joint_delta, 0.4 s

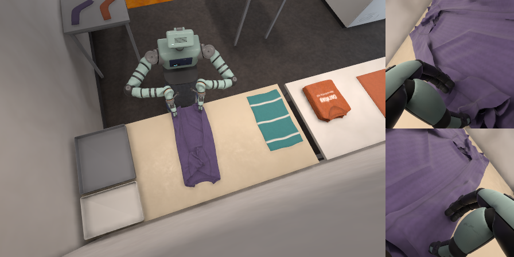R joints 80 60 -62 127 78 -100 108, 512 -118 39, 0 0 -100, 99 13 0, 45, tips 12 11 104, 18 68 105, 4 69 105. L joints 69 49 -48 129 82 -123 116, 491 99 39, 0 0 -100, -100 8 0, 45, tips 12 -10 104, 18 -68 105, 3 -69 105. Torso joints 136. Base. Camera 1168 -118 1430, -33 8 -94, 18 98 3

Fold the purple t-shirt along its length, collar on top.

R484486490495471504504501t500500500i500499500m500499500 L484485490485462517483501t500500500i500500500m500500500 B500500500
